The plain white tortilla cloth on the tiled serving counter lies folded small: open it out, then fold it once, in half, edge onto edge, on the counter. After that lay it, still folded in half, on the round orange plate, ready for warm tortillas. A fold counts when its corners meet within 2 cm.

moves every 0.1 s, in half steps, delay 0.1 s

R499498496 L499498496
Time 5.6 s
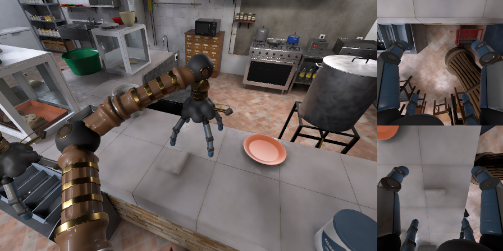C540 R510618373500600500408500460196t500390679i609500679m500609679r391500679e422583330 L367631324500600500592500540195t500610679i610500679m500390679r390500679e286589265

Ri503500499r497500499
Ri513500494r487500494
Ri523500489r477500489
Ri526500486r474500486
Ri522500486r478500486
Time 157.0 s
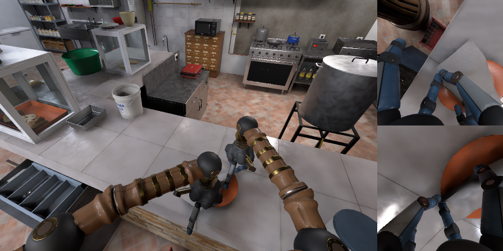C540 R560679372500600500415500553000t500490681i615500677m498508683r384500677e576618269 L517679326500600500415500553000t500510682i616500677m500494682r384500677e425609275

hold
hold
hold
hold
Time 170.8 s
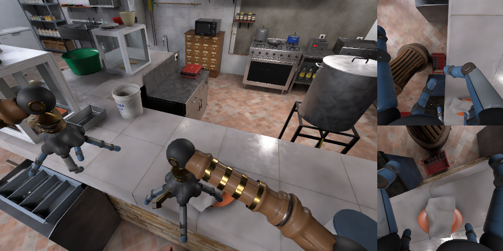C540 R495658321500600499496501600196t500375667i637500662m500628669r362500662e579607263 L395631347500600500459500591033t500526679i646500657m500474679r356500659e315580282

hold
hold
hold
hold
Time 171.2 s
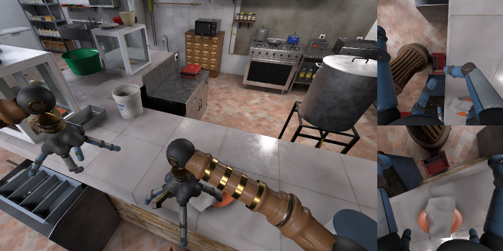C540 R495658321500600499496501600196t500364659i636500662m500638662r362500662e579607263 L395631347500600500459500591033t500526679i646500657m500474679r356500659e315580282

R501518496
R503540494503498500500
R504558493501496501500
R507568490500494500500
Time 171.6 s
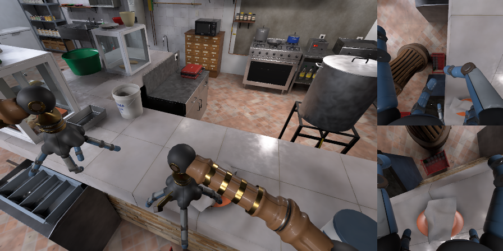C540 R496666321499600499495501600196t500363659i636500662m500638662r362500662e579614261 L395631347500600500459500591033t500526679i646500657m500474679r356500659e315580282

R507566490
R503558491501496499500
R500546494
R500538497e499516496
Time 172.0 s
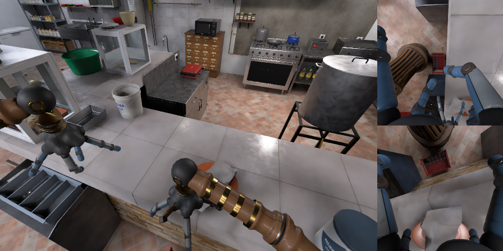C540 R497679320500600499491501600196t500363659i636500662m500638662r362500662e579621258 L395631347500600500459500591033t500526679i646500657m500474679r356500659e315580282

R501534499e497514497
R503532500
R507520507
R513508513
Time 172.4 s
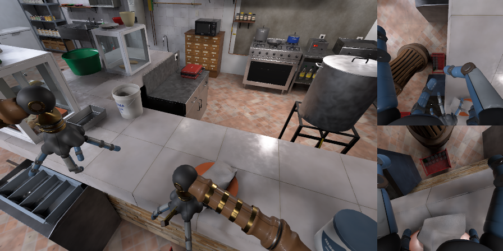C540 R498687321500600499492501600196t500363659i636500662m500638662r362500662e579626256 L395631347500600500459500591033t500526679i646500657m500474679r356500659e315580282

R516502515
R516498515
R520496517
R526498517e506460503
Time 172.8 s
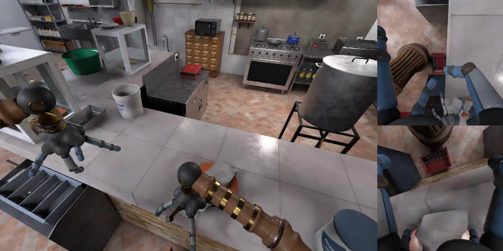C540 R502688325500600499491501600196t500363659i636500662m500638662r362500662e579625255 L395631347500600500459500591033t500526679i646500657m500474679r356500659e315580282

R531498520e513414504
R537496522e513402501
R543496525e504414504
R547496529e503434500
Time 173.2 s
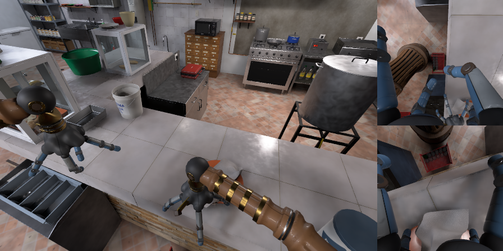C540 R511688331500600499491501600196t500363659i636500662m500638662r362500662e581606255 L395631347500600500459500591033t500526679i646500657m500474679r356500659e315580282

R550496532m500501499e500456500
R550498532e499466504
R548498531e499484504
R550498529e499490504
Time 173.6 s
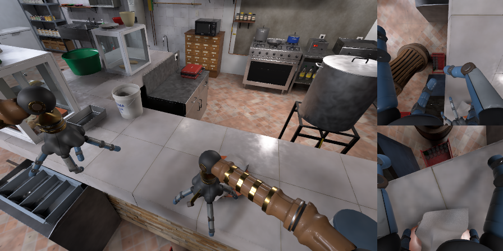C540 R521687338500600499491501600196t500363659i636500662m500638661r362500662e581599255 L395630347500600500459500591033t500526679i646500657m500474679r356500659e315580282

R550500529
R548496531m499500500
R548498531
R548498531
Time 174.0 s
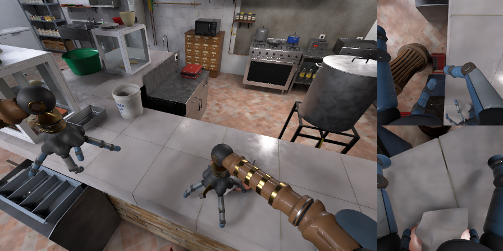C540 R532688345500600499491501600196t500363659i636500662m500638662r362500662e581598255 L395631347500600500459500591033t500526679i646500657m500474679r356500659e315580282

R548498531e497504514
R548498531e496502518
R548498531r499500499e496504518
R547498529e496506518
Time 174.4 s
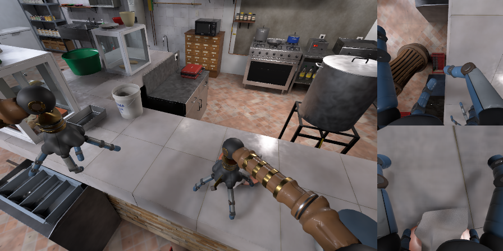C540 R545688354500600499491501600196t500363659i636500662m500638661r362500662e581599258 L395631347500600500459500591033t500526679i646500657m500474679r356500659e315579282

R548498531r499501499e495504523
R550498529e495504520
R547498529r498501499e493506524
R548496531e493510527
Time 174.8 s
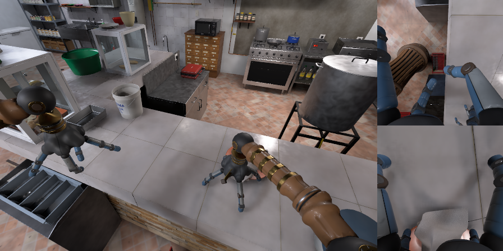C540 R554688360500600499491501600196t500363659i636500662m500638661r363500662e580599260 L395631347500600500459500591033t500526679i646500657m500474679r356500659e315580282

R550496532e492508531
R548500531r501500500e490508533
R547500529e490508530
R548496531
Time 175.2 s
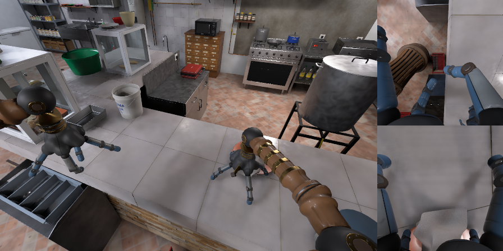C540 R566688368499600499491501600196t500363659i636500662m500638661r362500662e579600265 L395631347500600500459500591033t500526679i646500657m500474679r356500659e314580282

R548496531
R547498529
R544498526r498500499
R536498521e488504533
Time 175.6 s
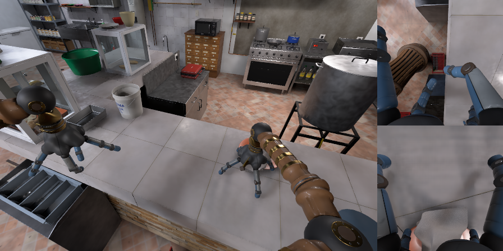C540 R576688376499600499491501600196t500363659i636500662m500638661r363500662e577602271 L395631347500600500459500591033t500526679i646500657m500474679r356500659e315580282

R520498511r498500499
hold
R499496496
hold
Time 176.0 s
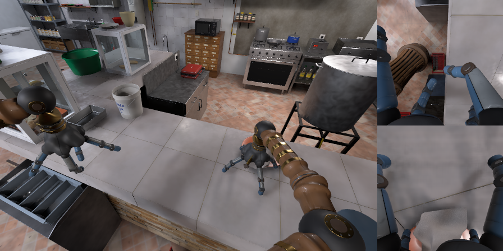C540 R580688378500600499491501600196t500363659i636500662m500638661r361500661e575602274 L395631347500600500459500591033t500526679i646500657m500474679r356500659e314580282

Rr501500500
hold
R496492493
R490480487
R487468482
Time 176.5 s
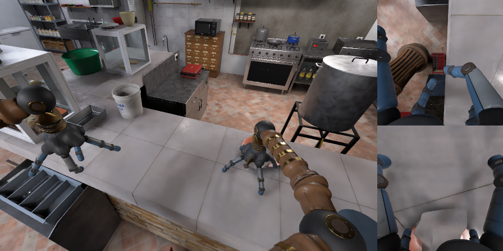C540 R580687378500600499492501600196t500363659i636500662m500638661r364500662e576602274 L395631347500600500459500591033t500526679i646500657m500474679r356500659e314580282

R487462482
R486452483e500476500
R486438483e500466494
R486426483e500464492
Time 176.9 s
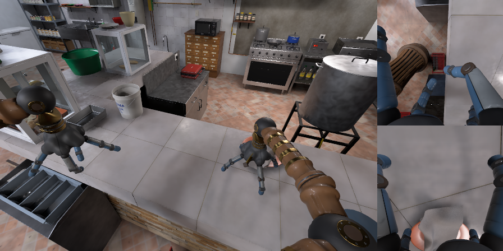C540 R577677374500600500492500600196t500363659i636500662m500638661r364500663e577595269 L395631347500600500459500591033t500526679i646500657m500474679r356500659e314580282

R486422480e499462493
R479424473e498460490
R470424462
R463424455
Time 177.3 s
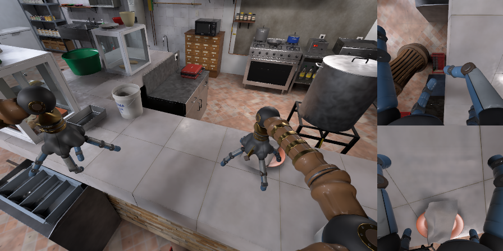C540 R573661370501600500492500600196t500363659i636500662m500638661r364500663e578585263 L395631347500600500459500591033t500526679i646500657m500474679r356500659e314580282

R461424451e501462470
R464434456e498462476
R470450465
R477460472e507524493
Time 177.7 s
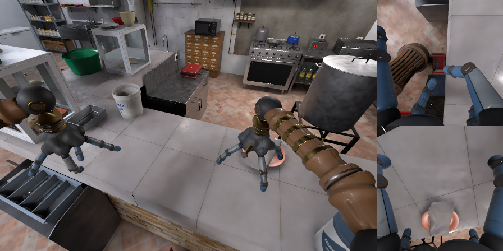C540 R565646360501600500492500600196t500363659i636500662m500638661r364500663e578576255 L395631347500600500459500591033t500526679i646500657m500474679r356500659e314580282

R479464473e514570503
R480466475e511578511
R481466473e506558511
R486474480e502530510
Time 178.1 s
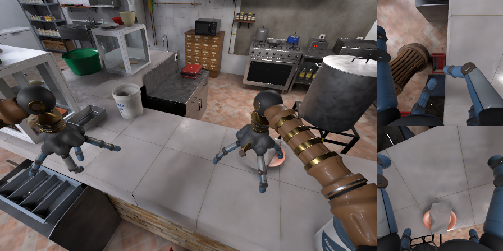C540 R561639356500600500492500600196t500363659i636500662m500638661r364500663e580587254 L395631347500600500459500591033t500526679i646500657m500474679r356500659e315580282

R493488490e499512513
hold
hold
R500498497
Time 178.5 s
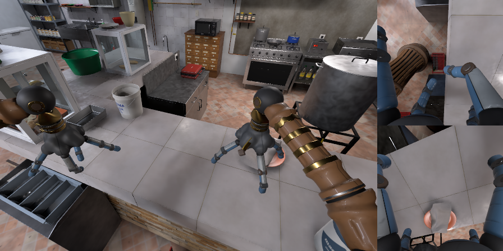C540 R559635353500600500492500600196t500363659i636500662m500638661r364500663e581591254 L395631347500600500459500591033t500526679i646500657m500474679r356500659e315580282

hold
hold
hold
hold
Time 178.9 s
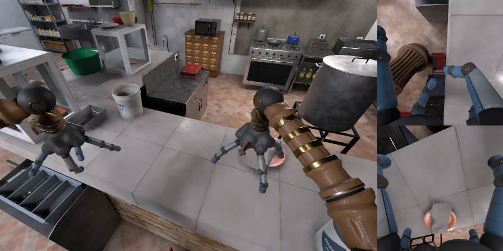C540 R560636353500600500492500600196t500363659i636500662m500638661r364500663e581591254 L395631347500600500459500591033t500526679i646500657m500474679r356500659e315580282

hold
hold
hold
hold
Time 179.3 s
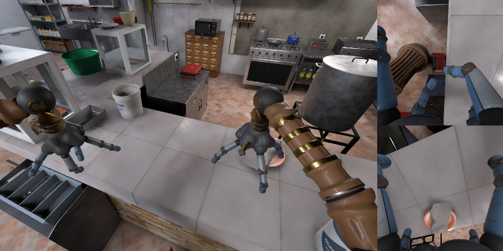C540 R560635353500600500492500600196t500363659i636500662m500638661r364500663e581591254 L395631347500600500459500591033t500526679i646500657m500474679r356500659e315580282

hold
